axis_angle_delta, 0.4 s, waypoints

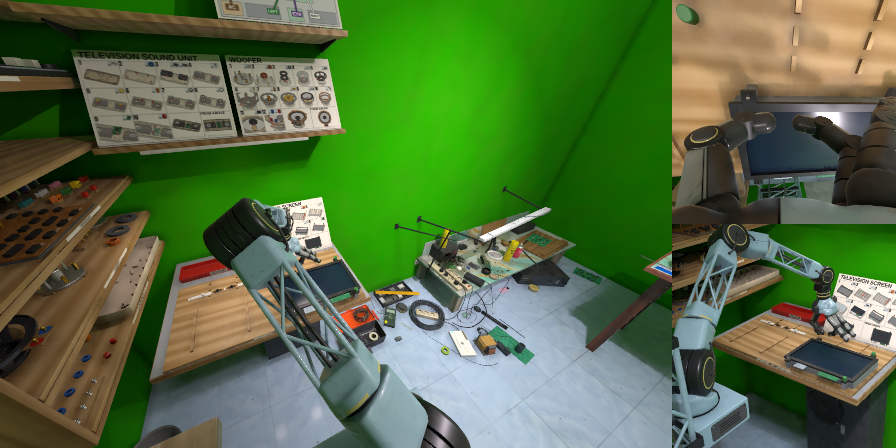R 831 37 92, -1 -9 -100, -1 -100 9, 19, tips 0 -22 158, 30 122 160, 0 20 160, -30 125 157. Base. Camera 22 167 840, 77 -34 -54, -40 -91 0

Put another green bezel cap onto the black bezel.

position: 11.0 11.8 -2.3; rotation: 0.29 -0.76 0.58 0.9; gripper: 1.9; thumb: 0.0 0.0 0.0; index: 0.0 0.1 -0.2; middle: 0.0 -0.1 0.0; ring: 0.0 -0.1 0.0
base: 0.0 0.0 0.0
